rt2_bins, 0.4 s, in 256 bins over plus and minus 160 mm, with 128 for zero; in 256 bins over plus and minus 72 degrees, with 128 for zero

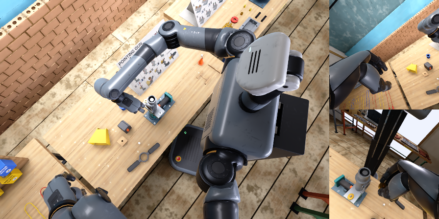R 447 -14 341, -5 -17 -98, -95 30 0, 15, tips 16 31 123, 25 62 125, 6 63 124, -14 42 56. L 471 369 659, 0 0 -100, -94 34 0, 32, tips 17 -23 124, 26 -71 125, 6 -71 124, -13 -40 66. Base. Camera 229 252 1302, 8 -28 -96, -96 -28 0

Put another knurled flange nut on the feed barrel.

0 103 119 126 128 128 157 254 128 128 128 128 128 128 128 128 128 128 128 128 128 128 128 128 128 128 171 128 128 128 128 128 128 128 128 128 128 128 128 128 128 128
